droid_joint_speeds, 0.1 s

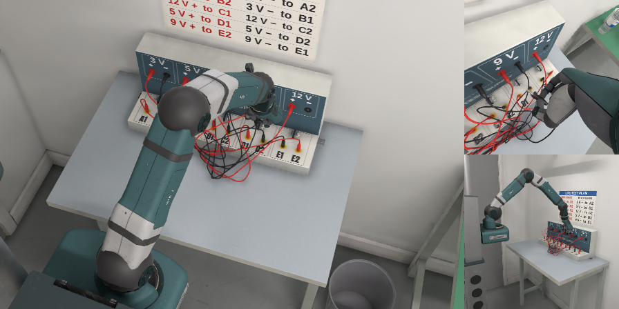R joints 12 37 95 32 61, 633 -83 195, 3 53 -85, 37 -79 -48, 0, tips 18 36 106, 19 55 108, 7 45 63. Torso joints 706. Base. Camera -316 -374 1517, 52 20 -83, 36 -93 0

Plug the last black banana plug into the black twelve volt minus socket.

[0.33, 0.33, -0.65, 0.55, 0.29, 1.00, 0.000, 0.000, 0.000, 0.000, 0.000, 0.000, 0.000, 0.000, 0.000, 0.000, 0.000, 0.000, 0.00]
